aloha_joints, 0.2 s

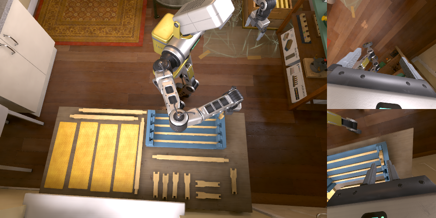R joints 102 46 -100 107 -82 87 -60, 430 -182 205, 0 0 -100, 86 51 0, 30. L joints 119 85 -104 122 -80 101 -82, 329 360 250, 0 0 -100, 87 -50 0, 110. Torso joints 450. Base. Camera 378 -642 1293, -22 25 -94, 83 55 -5
[2.074, 1.479, -1.821, 2.125, -1.397, 1.760, -1.435, 1.00, 1.783, 0.796, -1.737, 1.860, -1.436, 1.514, -1.055, 0.27, 0.450, 0.000, 0.000, 0.000]

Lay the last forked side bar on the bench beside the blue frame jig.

[2.074, 1.478, -1.821, 2.125, -1.397, 1.760, -1.434, 1.00, 1.729, 0.794, -1.761, 1.867, -1.491, 1.463, -1.045, 0.27, 0.450, 0.000, 0.000, 0.000]
